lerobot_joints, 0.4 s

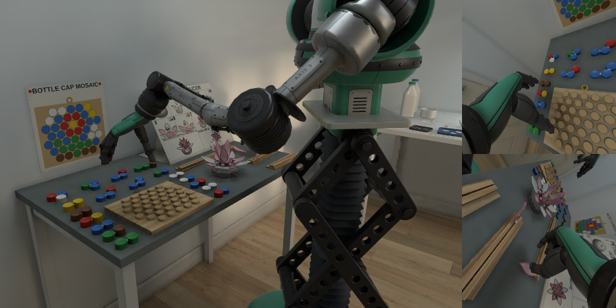R joints -51 31 40 102 94 -55 -110, 213 -496 64, 31 -22 -93, 57 82 0, 23, tips 15 20 124, 15 74 126, 6 43 74, -10 40 66, -21 39 59. L joints 45 15 -56 85 14 -76 53, 549 14 166, 0 0 -100, -100 0 0, 96, tips 15 12 123, 21 -106 124, 4 -106 125, -13 -107 122, -28 -104 102. Torso joints 357. Base. Camera 279 882 476, 0 -95 -32, -100 0 1
{"right_j1.pos": -50.5, "right_j2.pos": 30.6, "right_j3.pos": 39.8, "right_j4.pos": 101.6, "right_j5.pos": 94.1, "right_j6.pos": -54.7, "right_j7.pos": -109.8, "right_grip.pos": 24, "right_thumb_x.pos": 14.9, "right_thumb_y.pos": 20.2, "right_thumb_z.pos": 124.1, "right_index_x.pos": 15.3, "right_index_y.pos": 73.7, "right_index_z.pos": 125.6, "right_middle_x.pos": 6.3, "right_middle_y.pos": 43.3, "right_middle_z.pos": 74.3, "right_ring_x.pos": -10.0, "right_ring_y.pos": 40.2, "right_ring_z.pos": 66.0, "right_little_x.pos": -21.1, "right_little_y.pos": 39.0, "right_little_z.pos": 59.4, "left_j1.pos": 44.6, "left_j2.pos": 15.1, "left_j3.pos": -56.0, "left_j4.pos": 85.0, "left_j5.pos": 13.9, "left_j6.pos": -76.2, "left_j7.pos": 52.9, "left_grip.pos": 100, "left_thumb_x.pos": 15.1, "left_thumb_y.pos": 12.0, "left_thumb_z.pos": 123.1, "left_index_x.pos": 21.1, "left_index_y.pos": -105.7, "left_index_z.pos": 124.2, "left_middle_x.pos": 4.0, "left_middle_y.pos": -106.2, "left_middle_z.pos": 125.3, "left_ring_x.pos": -12.5, "left_ring_y.pos": -106.9, "left_ring_z.pos": 121.6, "left_little_x.pos": -28.1, "left_little_y.pos": -104.4, "left_little_z.pos": 102.2, "t1.pos": 357.1, "forward.pos": 0.0, "left.pos": 0.0, "turn_left.pos": 0.0}

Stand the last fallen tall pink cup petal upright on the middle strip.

{"right_j1.pos": -44.6, "right_j2.pos": 17.9, "right_j3.pos": 42.1, "right_j4.pos": 97.6, "right_j5.pos": 99.2, "right_j6.pos": -48.3, "right_j7.pos": -138.7, "right_grip.pos": 24, "right_thumb_x.pos": 14.9, "right_thumb_y.pos": 20.1, "right_thumb_z.pos": 124.2, "right_index_x.pos": 15.2, "right_index_y.pos": 73.1, "right_index_z.pos": 125.5, "right_middle_x.pos": 6.3, "right_middle_y.pos": 43.3, "right_middle_z.pos": 74.4, "right_ring_x.pos": -10.0, "right_ring_y.pos": 40.2, "right_ring_z.pos": 66.2, "right_little_x.pos": -20.8, "right_little_y.pos": 39.0, "right_little_z.pos": 59.4, "left_j1.pos": 44.6, "left_j2.pos": 15.1, "left_j3.pos": -56.0, "left_j4.pos": 85.0, "left_j5.pos": 13.8, "left_j6.pos": -76.2, "left_j7.pos": 52.9, "left_grip.pos": 100, "left_thumb_x.pos": 15.1, "left_thumb_y.pos": 12.0, "left_thumb_z.pos": 123.1, "left_index_x.pos": 21.1, "left_index_y.pos": -105.7, "left_index_z.pos": 124.2, "left_middle_x.pos": 4.0, "left_middle_y.pos": -106.2, "left_middle_z.pos": 125.3, "left_ring_x.pos": -12.5, "left_ring_y.pos": -106.9, "left_ring_z.pos": 121.6, "left_little_x.pos": -28.1, "left_little_y.pos": -104.4, "left_little_z.pos": 102.2, "t1.pos": 357.1, "forward.pos": 0.1, "left.pos": 0.1, "turn_left.pos": 0.0}
